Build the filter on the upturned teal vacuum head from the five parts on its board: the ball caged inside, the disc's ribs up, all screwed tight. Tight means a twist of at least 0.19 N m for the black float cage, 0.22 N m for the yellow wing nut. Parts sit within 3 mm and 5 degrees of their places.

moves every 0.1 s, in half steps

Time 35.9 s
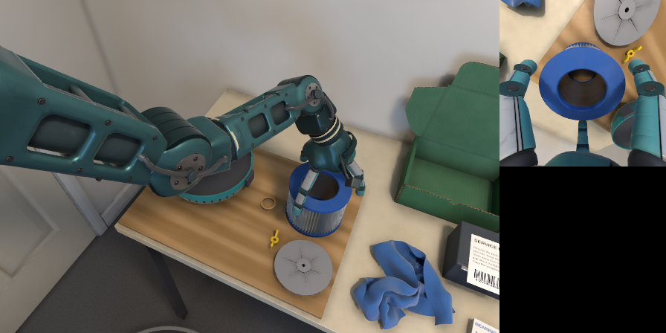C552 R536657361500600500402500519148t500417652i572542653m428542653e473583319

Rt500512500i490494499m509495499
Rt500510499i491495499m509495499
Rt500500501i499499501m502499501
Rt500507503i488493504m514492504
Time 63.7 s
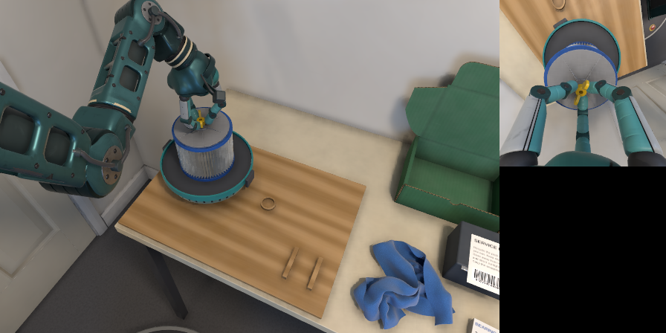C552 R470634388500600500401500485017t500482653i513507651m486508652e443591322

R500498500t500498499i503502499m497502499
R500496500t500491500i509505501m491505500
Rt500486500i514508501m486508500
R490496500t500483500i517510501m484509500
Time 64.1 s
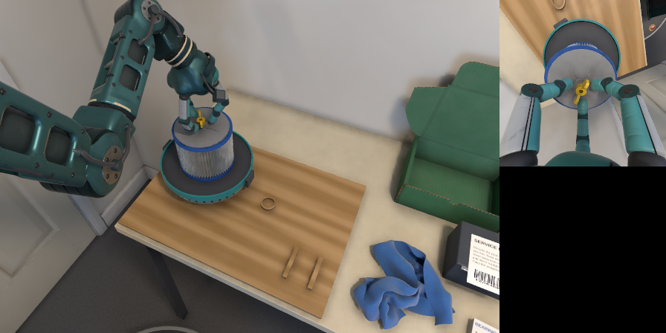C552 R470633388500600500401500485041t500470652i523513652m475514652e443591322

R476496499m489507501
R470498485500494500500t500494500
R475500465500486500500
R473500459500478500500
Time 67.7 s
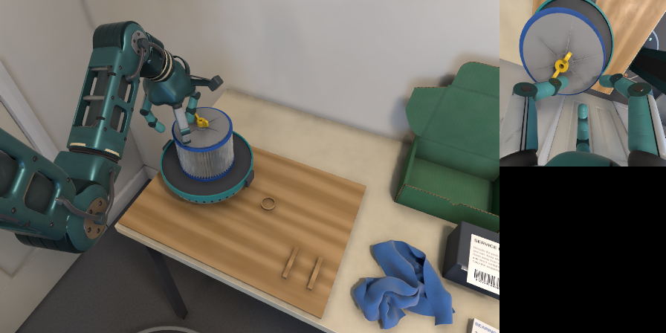C552 R460634382501600500444500417058t500465652i533519652m467519653e440597306

R539500531
R548502507t500496501
R548500483t500495501
R533500463
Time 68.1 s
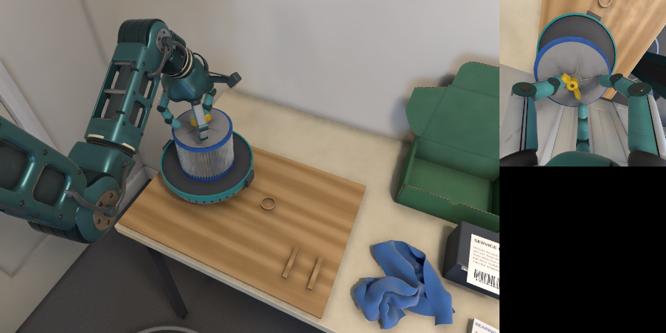C552 R469634384500600500444500417060t500462653i533519652m467519653e443596309

R515498454t500497501
R491500452t500499500
R471500461
R458502481t500503499
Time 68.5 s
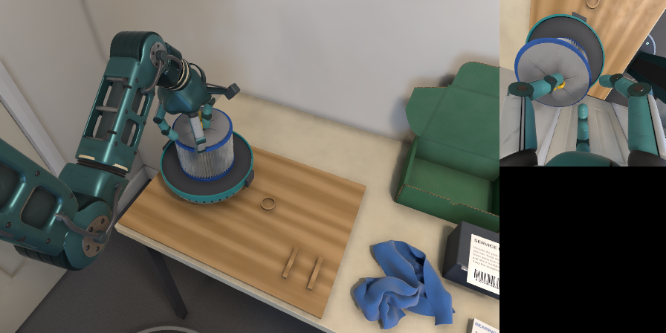C552 R468634376500600500444500417064t500456653i533519652m467519653e441598301

R452502501t500505499
R459502525t500506499
R473500545t500505499
R497500552
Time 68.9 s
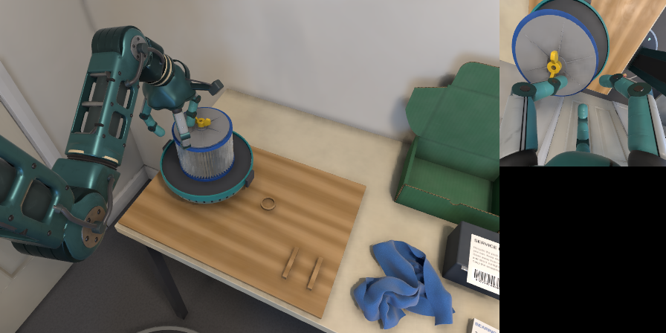C552 R460634380500600500444500417058t500464652i533519652m467519653e440598303

R523500548
R541502529t500498501
R552502505t500496501
R546502481t500496501
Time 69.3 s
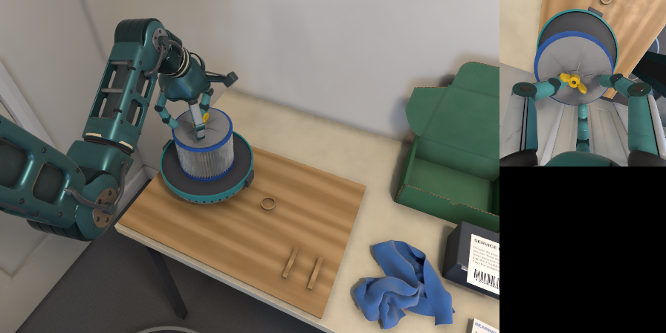C552 R468635385500600500444500417059t500464652i533519652m467519653e442596309

R531502461t500496501
R507502450t500497501
R485500450
R467500469t500502500
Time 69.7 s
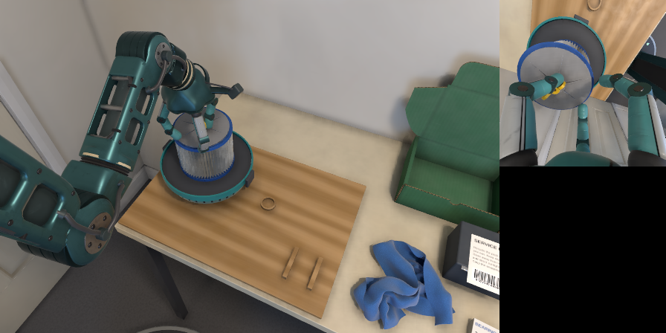C552 R468635376500600500444500417064t500456654i533519652m467519653e442598302

R456500489t500504499
R464496499t500505499
R480490500t500506499
R496480500t500505499
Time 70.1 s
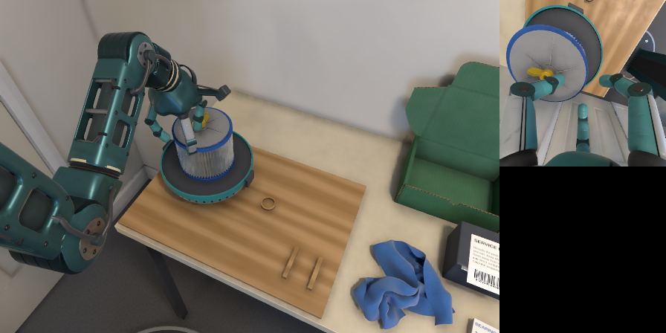C552 R464634375501600500444500417062t500459653i533519652m467519653e440599300

R500470502t500505499
R500474502
R500486500t500501500
R500494500t500498500
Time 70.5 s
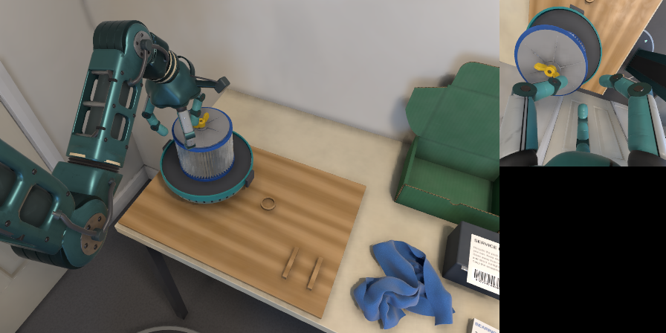C552 R463629375500600500444500417059t500464652i533519652m467519653e440598301

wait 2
R500500500
Rm501499500
R504500508t500505501i495497501m506497500
R508500520500498500500t500511501i490494501m510494500
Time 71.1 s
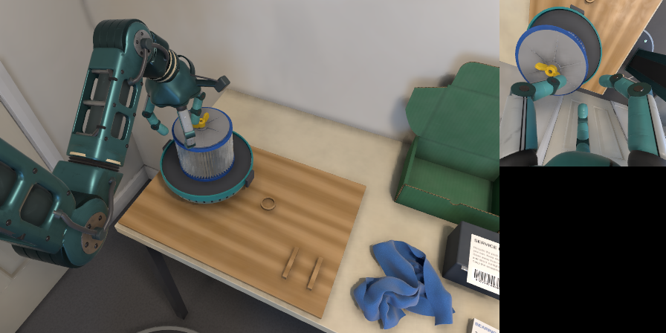C552 R464629375500600500444500417057t500463652i532519652m468518653e440598302

R511500532t500512500i490494500m511494500
R511498536500498500500t500505498i493496498m507496498
R509496536t500517493i479488490m521488490
R509496534500498500500t500504499i496497498m505497498
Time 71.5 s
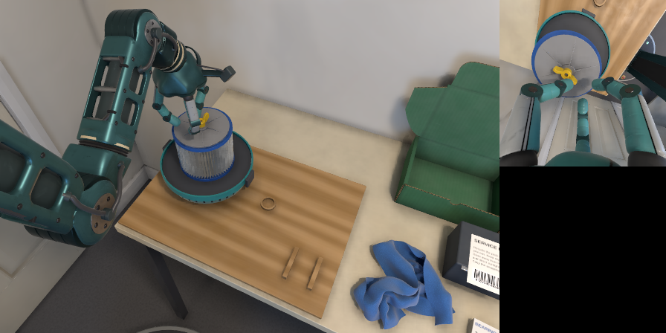C552 R466629382500600500445500416027t500477650i518511650m483510650e442596309

R509498532t500512496i486492493m514492493
R511498532502498500500t500494504i508505505m491505505
R509502524502498500500
R504508510
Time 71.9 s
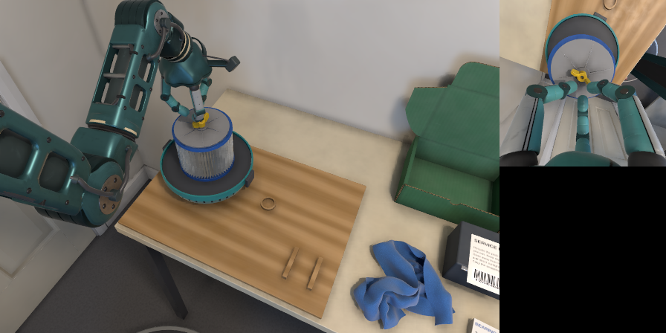C552 R468629389500600500447500415024t500479652i517510651m484510651e444594314

R500518502
R500528498
R502526498
R502514500
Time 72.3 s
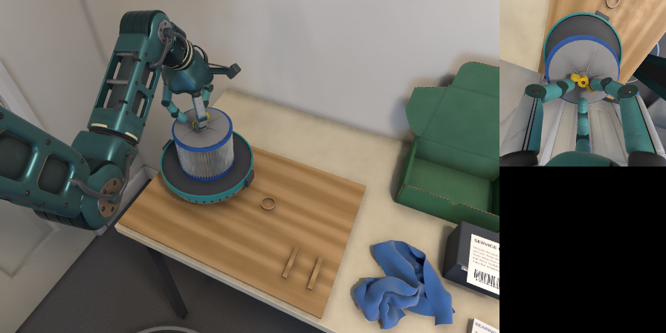C552 R468633389500600500447500415031t500476653i521512652m480512652e443595313

hold
hold
R500500500500504500500
R500500502500528500500
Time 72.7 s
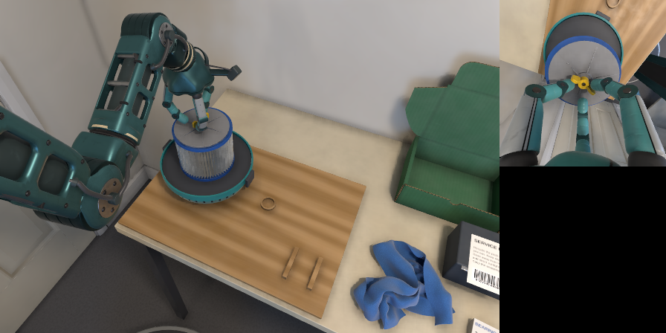C552 R468634389500600500447500416031t500476653i521512652m480512652e443595313

R500500504500554500500
R502500506500568500500
R502500506500570500500
R504500506500570500500
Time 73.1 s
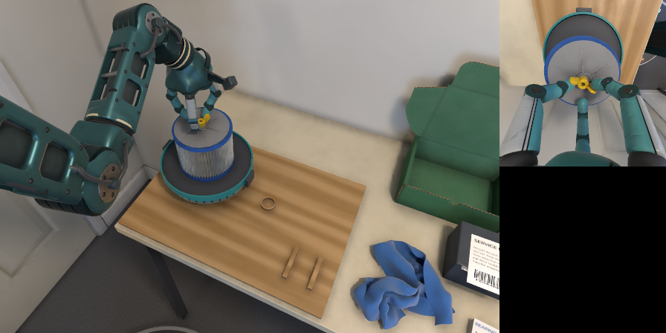C552 R468634390500600500415500447032t500476653i521512653m480512652e442593318

R504500506498570500500
R504500506498570500500
R504500504500570500500i498499499
R506500504500572500500t500499499
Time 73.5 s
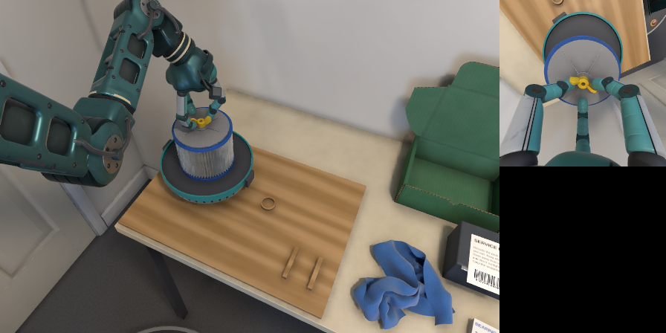C552 R469634391500600500401500489032t500476653i522513653m480512652e442589326

R506500504500572500500
R506500502500570500500
R506500502500566500500i497498499
R504500502498546500500t500501500i495497498m504498499
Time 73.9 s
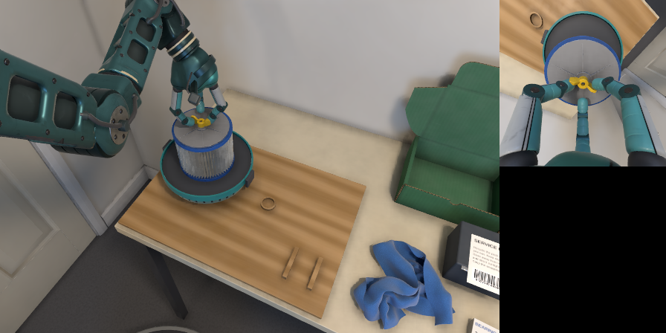C552 R471634392500600500410500544033t500476652i522513653m480512652e445583335

R500500502498524500500t500505498i490494496m509495496
Rt500509497i485492494m513492494
Ri486492494
Rt500506498i489494495m504498498
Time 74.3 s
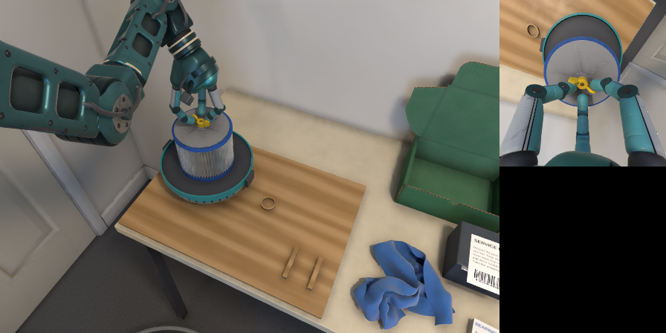C552 R471634392500600499415500553018t500481650i520511652m491505647e445581337

Rt500501500i493496497m497502502
R502496502t500498501i496498498m493504503
R502486502502492500500t500497501i497498499m493504504
R502476500502480500500i497499499m495503503
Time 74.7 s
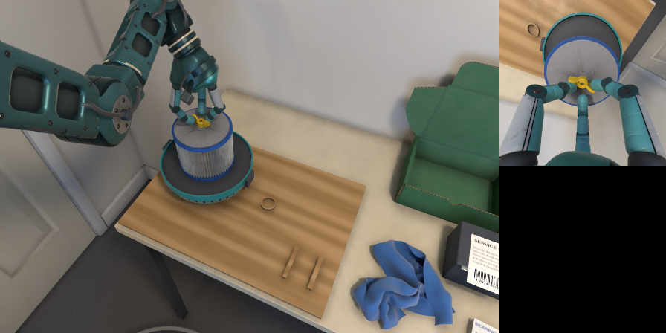C552 R471634392500600499415500552022t500480651i520512652m487507649e445582336

R502472500500470500500t500498501i498499499m496502502
R502474500500462500500t500497501i501500500m494503501
R500486500500446500500i502501501m495503501
R500506500500510500500
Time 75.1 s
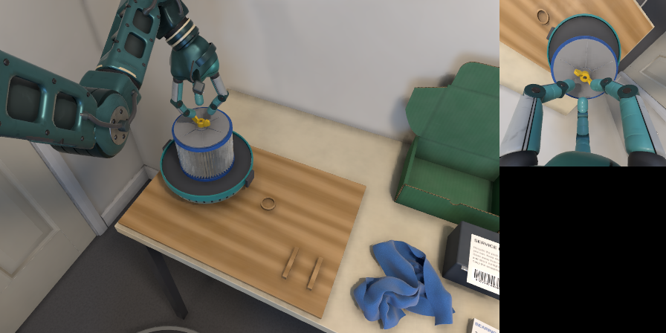C552 R471628392500600500403500524030t500476652i520512652m480511652e444585333

hold
hold
hold
hold
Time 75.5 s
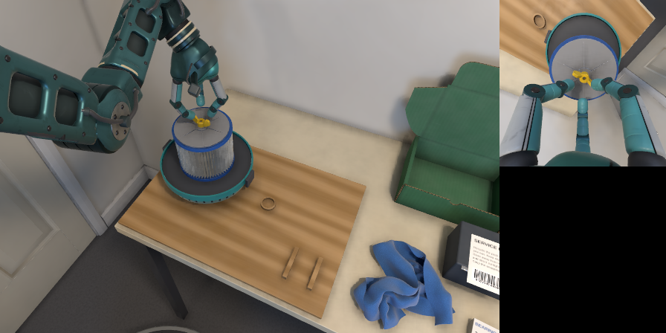C552 R471630392500600500408500539032t500476652i521512653m479512652e445583335

R500500498500468500500
R500500500500436500500
R500500500500420500500
R500500500500420500500
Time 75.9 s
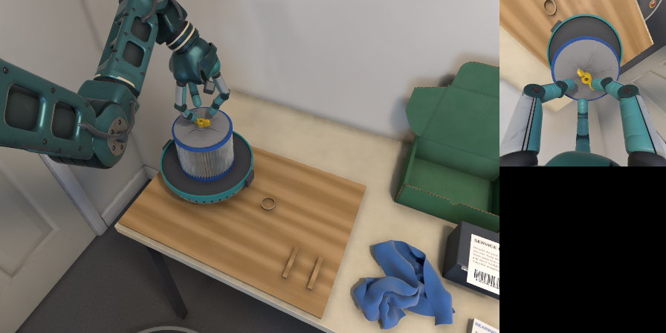C552 R471630392499600500400499503032t500476652i521512653m479512652e444587329

R500500498500420500500
R500498494502422500500
R499496476502436500500
R501494458502454500500
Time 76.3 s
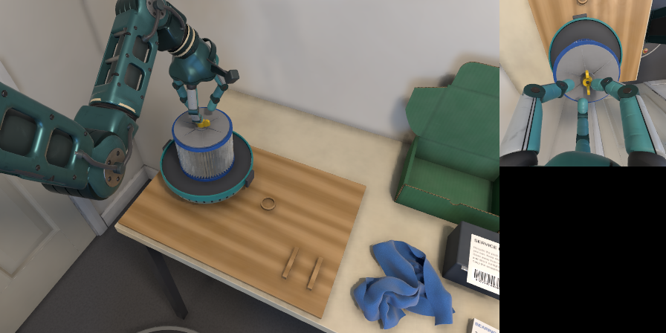C552 R471629390500600500413500451032t500476652i521512653m479512652e444592320

R501500466500476500500
R502510484500492500500
R500522496
R498530500
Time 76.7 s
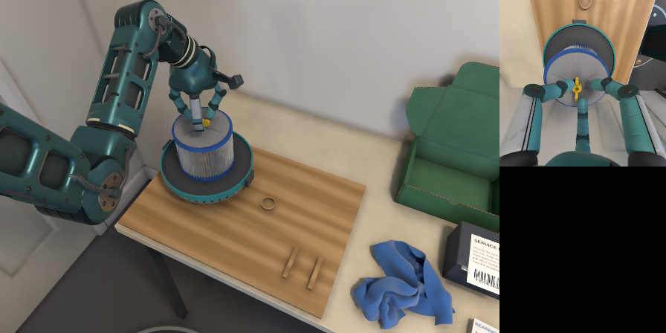C552 R471631385500600500419500441032t500476652i521512653m479512652e443594314

R500522502
R500510500
hold
hold
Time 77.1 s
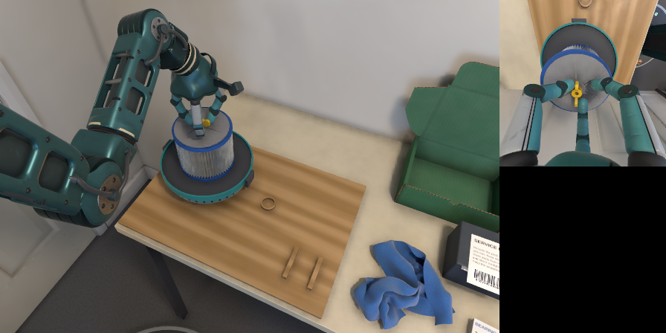C552 R471634385500600500419500442032t500476652i521512653m479512652e443595313

hold
hold
R498500500500522500500
R494500500500546500500
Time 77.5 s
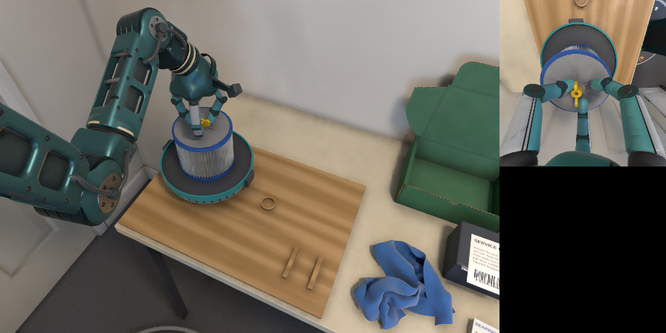C552 R471634385500600500413500450032t500475652i521512653m479512652e443594314

R492500502500556500500
R494500502500558500500
R496502504500558500500t500503500
R498502504498554500500
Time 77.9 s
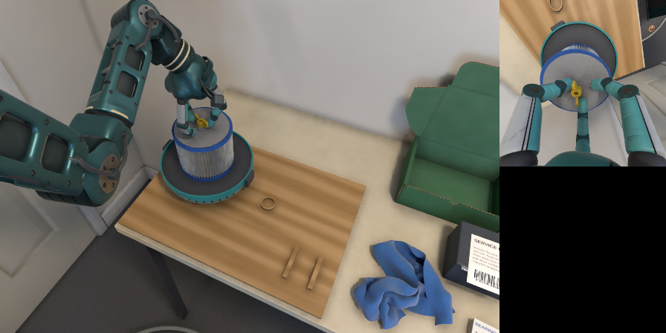C552 R469634386500600501401500489033t500474653i521512653m480512652e442592320

R498500504498538500500t500504500
R500500504498522500500t500504499
R502502502
Rt500505498
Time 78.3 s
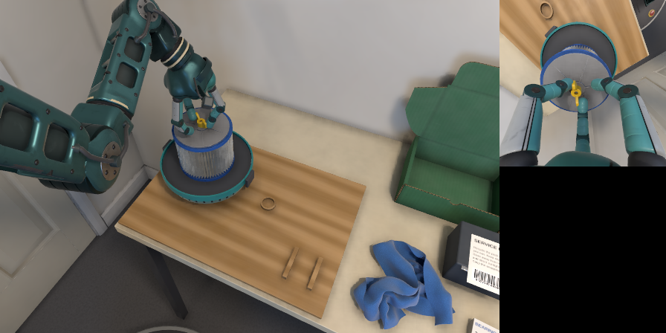C552 R469634386500600500400500503033t500474653i521512653m480512652e442590323

Rm498501501
Rt500505498
R502502502500504500500t500506498
R500502502500524500500
R498502504500546500500
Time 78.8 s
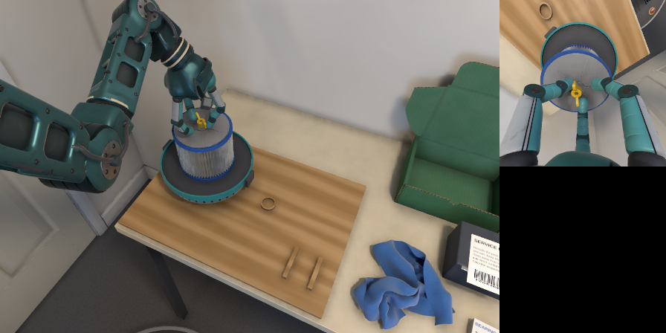C552 R469634386500600500400500509032t500475653i521512653m479512653e442590324

R496502506500558500500
R496500506500556500500t500506498
R498500504500536500500
hold
